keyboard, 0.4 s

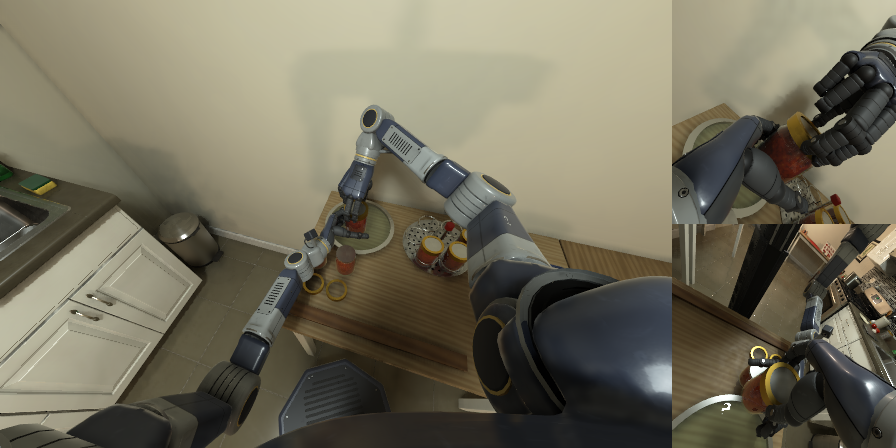R 63 495 438, 0 100 0, -47 0 -88, 63, tips 15 7 125, 24 84 125, 6 86 125, -10 43 56, -22 42 51. L 75 558 443, 97 7 23, 23 0 -97, 96, tips 15 12 123, 21 -106 124, 4 -106 126, -12 -107 122, -27 -103 103. Base. Camera 742, 0 79 61, 100 0 0

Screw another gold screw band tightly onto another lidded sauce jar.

R> x15 L> d2 w1
